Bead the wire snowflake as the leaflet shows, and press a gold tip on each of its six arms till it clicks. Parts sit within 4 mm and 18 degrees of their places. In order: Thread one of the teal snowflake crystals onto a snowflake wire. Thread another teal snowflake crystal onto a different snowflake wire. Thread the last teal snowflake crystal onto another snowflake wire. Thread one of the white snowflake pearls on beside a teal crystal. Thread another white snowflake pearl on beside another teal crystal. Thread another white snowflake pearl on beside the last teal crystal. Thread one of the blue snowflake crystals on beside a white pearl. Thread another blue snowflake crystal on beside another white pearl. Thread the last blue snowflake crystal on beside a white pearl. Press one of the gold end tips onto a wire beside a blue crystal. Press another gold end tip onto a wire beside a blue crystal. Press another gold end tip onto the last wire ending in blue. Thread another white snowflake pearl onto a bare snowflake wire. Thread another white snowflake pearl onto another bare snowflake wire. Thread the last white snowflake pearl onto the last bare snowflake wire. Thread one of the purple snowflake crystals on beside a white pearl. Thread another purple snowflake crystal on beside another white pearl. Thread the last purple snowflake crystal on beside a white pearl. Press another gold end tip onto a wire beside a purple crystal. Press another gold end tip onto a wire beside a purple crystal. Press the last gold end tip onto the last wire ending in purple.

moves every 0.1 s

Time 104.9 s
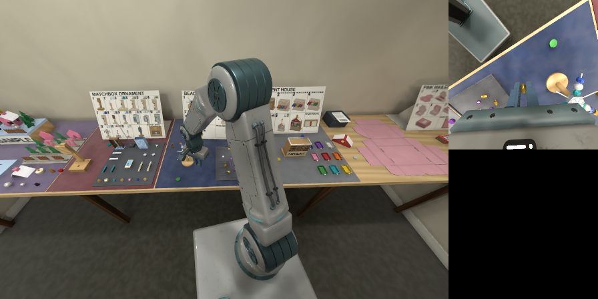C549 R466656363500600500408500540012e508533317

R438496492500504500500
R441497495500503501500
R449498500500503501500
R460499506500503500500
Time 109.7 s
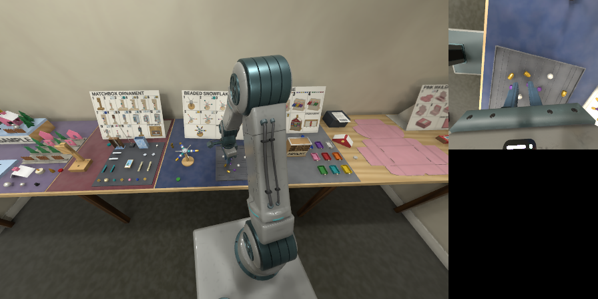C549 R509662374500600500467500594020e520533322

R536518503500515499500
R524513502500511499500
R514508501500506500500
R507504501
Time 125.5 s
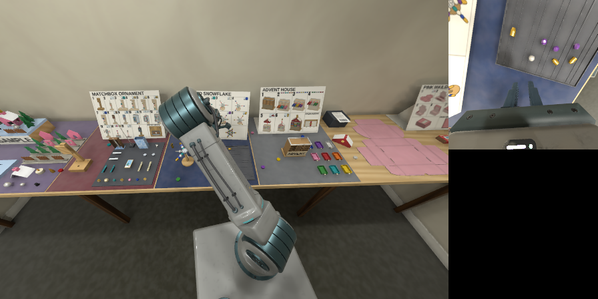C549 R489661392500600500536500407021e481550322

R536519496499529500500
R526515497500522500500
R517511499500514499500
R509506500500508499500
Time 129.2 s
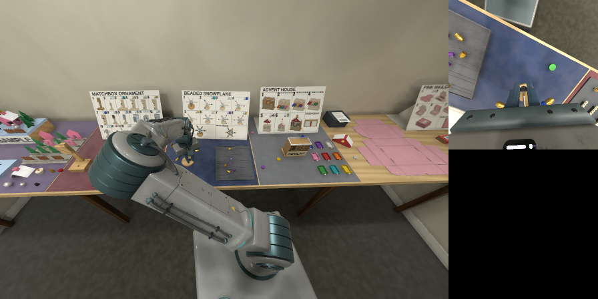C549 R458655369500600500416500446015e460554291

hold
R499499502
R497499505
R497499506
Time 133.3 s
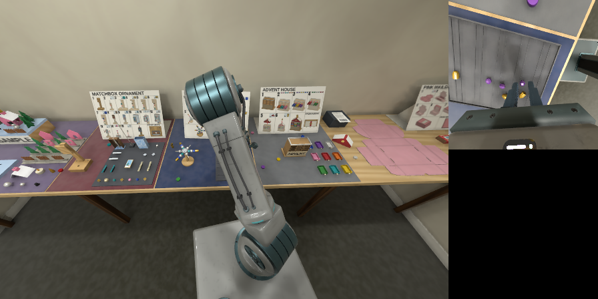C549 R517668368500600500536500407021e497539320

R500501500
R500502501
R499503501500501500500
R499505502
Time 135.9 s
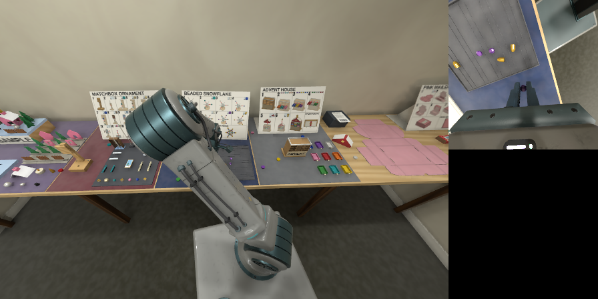C549 R484657365500600500468500405013e478540300

R436490500499542501500e461523472
R442493504500539501500
R452495508500535500500
R467497511500528500500
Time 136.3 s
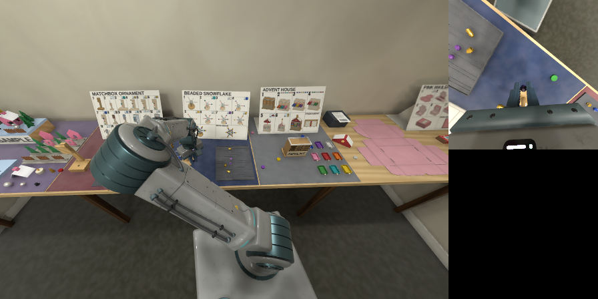C549 R461654367500600499424500435013e463550291

R480499512500519501500
R490500509500510501500
R497500504500504500500
hold
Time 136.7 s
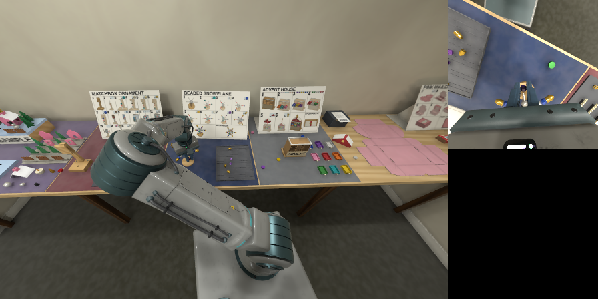C549 R457654370500600499415500447013e460555292

hold
hold
R500500501
R500499502
R499499504
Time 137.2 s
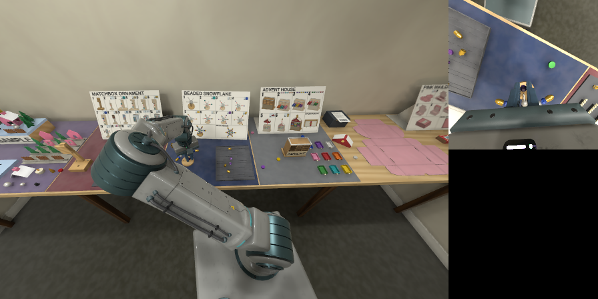C549 R457654370500600500416500446013e460555292

R497500505
R495501508
R494500510
R495500509
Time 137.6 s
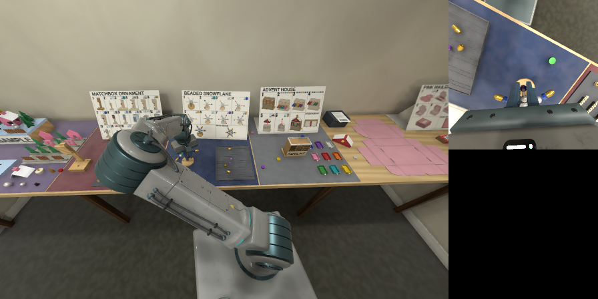C549 R455654373500600499416500446013e459557294

R496500508
R497500504
hold
hold
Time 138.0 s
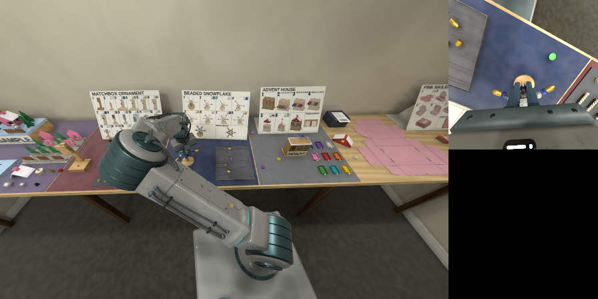C549 R454654375500600500416500446013e458558296

hold
R501500500500500500508
hold
hold
hold
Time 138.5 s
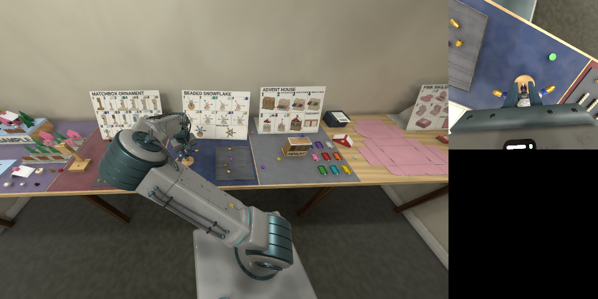C549 R454654375500600500416500446021e458558296

R500498500
R502493497
R505488495
R515487495500496500500
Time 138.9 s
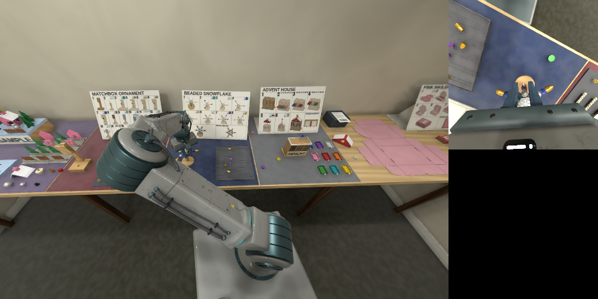C549 R455651374500600500416500446021e460556295

R527489498500490500500
R541497504500482500500
R550506509500475500500e520486520
R554514513500471500500e520491527
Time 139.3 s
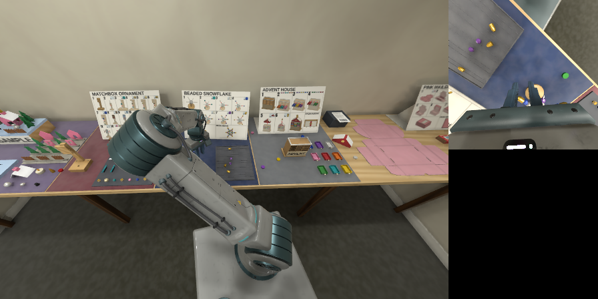C549 R473651376500600500435499424021e467549298

R555517515500470500500
R555519515500470500500
R553520515500469500500
R550521514500469500500
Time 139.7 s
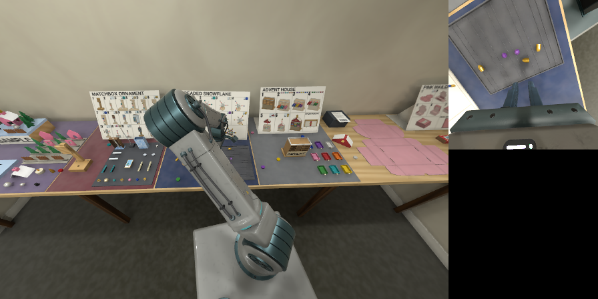C549 R496660383499600499475499403021e477547314

R545521514501470500500
R538519512501473500500
R529516509500476499500
R519511505500483499500
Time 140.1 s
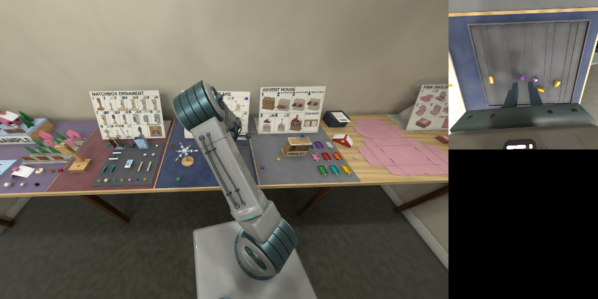C549 R511667387500600499513499401021e488549326

R512508503500489500500
hold
hold
hold
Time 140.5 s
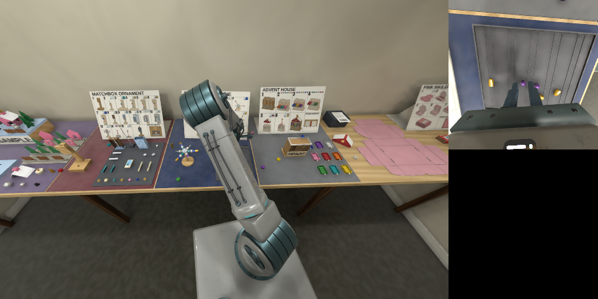C549 R513669388500600499520499402021e490549329

hold
R500504501500500500500
R500508501500499500500
R500512501
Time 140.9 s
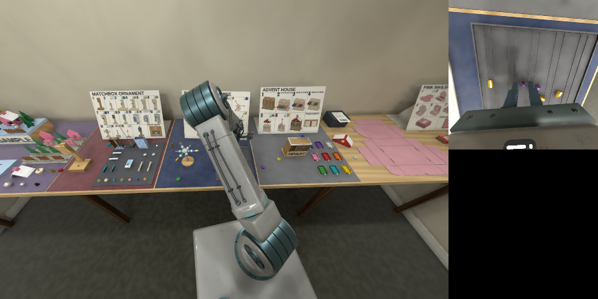C549 R513671388500600499520499402021e490550330

R500513500
R499511499
R500507500
R500503500
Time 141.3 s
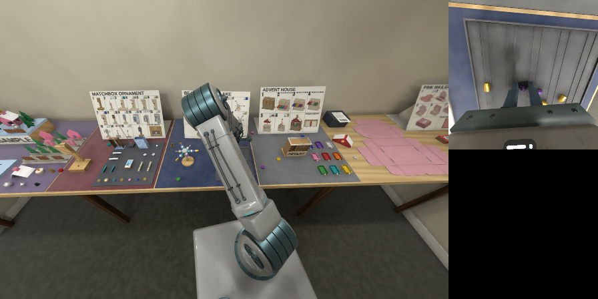C549 R513675388500600499520499402021e490552332

R500501500
hold
hold
R500500500500500500489
hold
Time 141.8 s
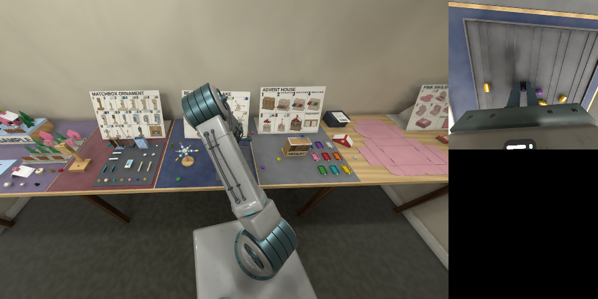C549 R513675388500600499520499402012e490553332

hold
hold
R500495500e496499497
R500487500
R492479503500497500500
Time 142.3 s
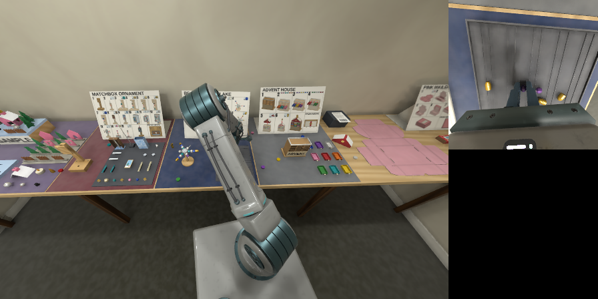C549 R513673388500600499520499402013e489552331

R478474509500493500500
R462473515500487500500
R449477519500480500500
R442481521500475500500
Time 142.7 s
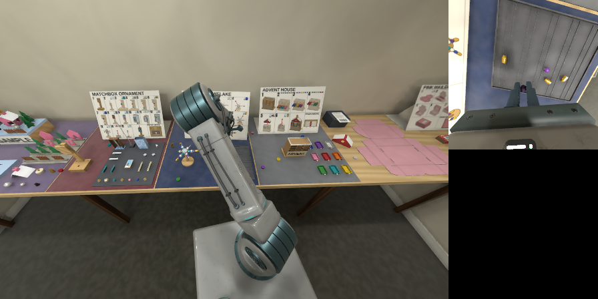C549 R498662394500600499538499408013e485550326

R439485521500473500500
R438487518500473500500
R439490514500473500500
R445492509500474501500e485514500
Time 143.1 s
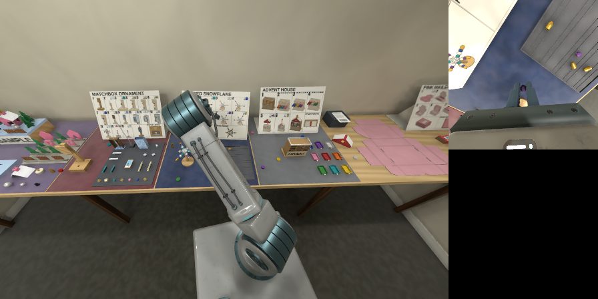C549 R472656401501600499571499430013e479554325

R454494502500477501500e488510498
R467496496501483500500
R480497492501488500500
R490499492500493501500
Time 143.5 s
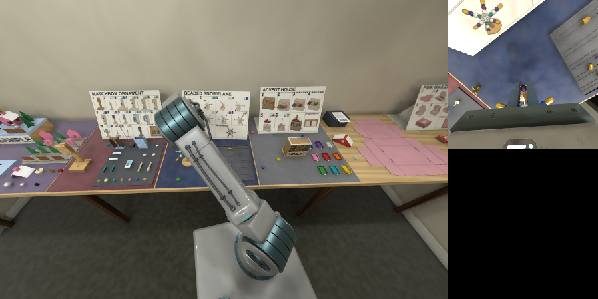C549 R457654400501600500588499452013e475557324

hold
hold
hold
hold
R500500499
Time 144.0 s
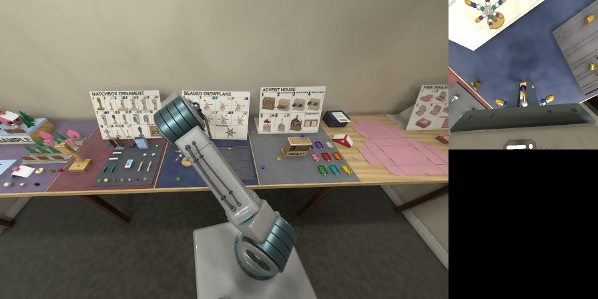C549 R456654399500600500589500454013e475556323

R499501498
R498500496
R497500494
R496500491
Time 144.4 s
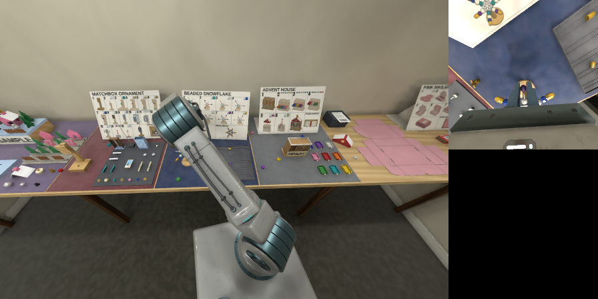C549 R455654397500600500589500454013e475556322

R495500489
R495500490
R496500492
R498500496
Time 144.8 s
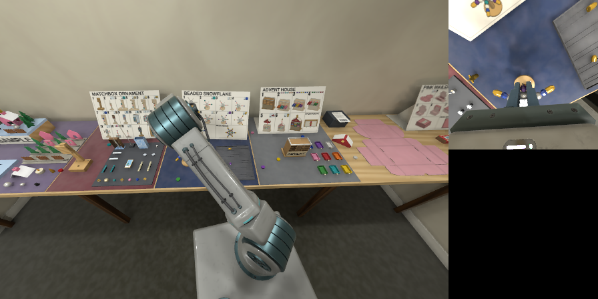C549 R453654394500600500589500454013e474554319

hold
hold
R500500500500500500508
hold
